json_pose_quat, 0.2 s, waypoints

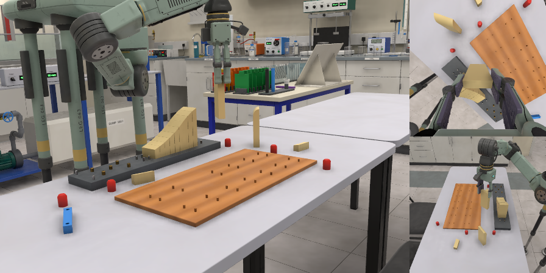R 589 27 986, 1 -1 -100, 77 -64 1, 53. Base. Camera 1323 -925 1081, -63 75 -22, 77 64 -4
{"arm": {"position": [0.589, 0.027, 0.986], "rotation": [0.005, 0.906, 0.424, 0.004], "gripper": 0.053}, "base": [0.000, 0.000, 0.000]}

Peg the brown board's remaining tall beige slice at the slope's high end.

{"arm": {"position": [0.532, 0.046, 0.965], "rotation": [-0.001, 0.812, 0.584, 0.002], "gripper": 0.040}}
